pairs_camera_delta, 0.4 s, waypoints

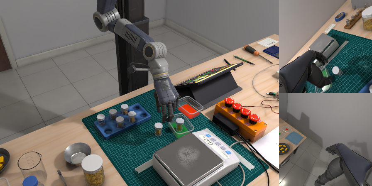R -604 -296 867, 2 79 61, -83 35 -43, 96, tips 15 -12 123, 21 106 124, 4 106 125, -13 107 122, -28 104 102. L 86 80 987, 3 81 58, -34 -54 77, 45, tips 15 -17 124, 24 -77 125, 6 -77 125, -10 -40 66, -21 -39 60. Camera 1516, -1 -79 -61

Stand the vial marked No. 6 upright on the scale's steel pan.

R: position x=+0 y=+0 z=+0 rotation rx=+0.0 ry=+0.0 rz=+0.0 | L: position x=-13 y=+13 z=+5 rotation rx=-0.1 ry=-1.1 rz=-0.5 grip=+1 thumb thumb_x=+0 thumb_y=+0 thumb_z=+0 index index_x=+0 index_y=+0 index_z=-1 middle middle_x=+0 middle_y=+0 middle_z=+0 ring ring_x=+0 ring_y=+0 ring_z=+0 little little_x=+0 little_y=+0 little_z=+0
